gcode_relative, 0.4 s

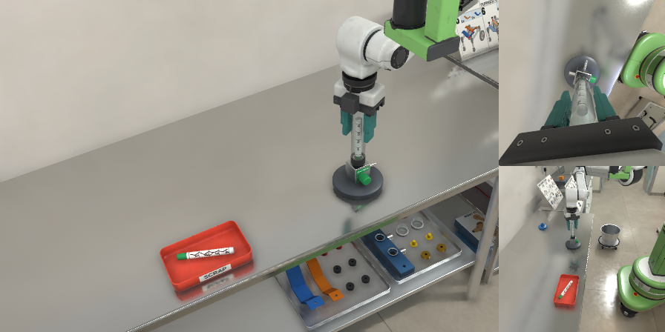R 670 122 158, 1 0 -100, -89 -45 -1, 42. Base. Camera -91 631 856, 73 -24 -65, -40 -91 -12

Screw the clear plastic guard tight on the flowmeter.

G91 G1 X-0.6 Y0.2 Z0.7 A-0.2 B0.0 C47.0 S42.1
